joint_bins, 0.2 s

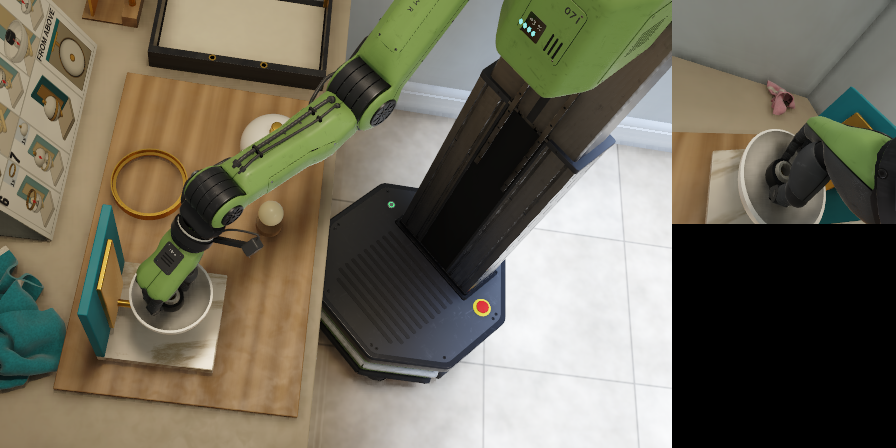R joints 32 -4 63 -58 -6, 663 -109 136, 0 0 -100, 99 11 0, 24, tips 15 19 125, 15 72 126, 6 45 69, -10 42 62. Torso joints 883. Base. Camera 864 253 1357, -37 -23 -90, -76 63 15

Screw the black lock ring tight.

128 128 128 128 128 74 124 128 128 132 129 128 128 128 128 128 128 128 128 128 128 128
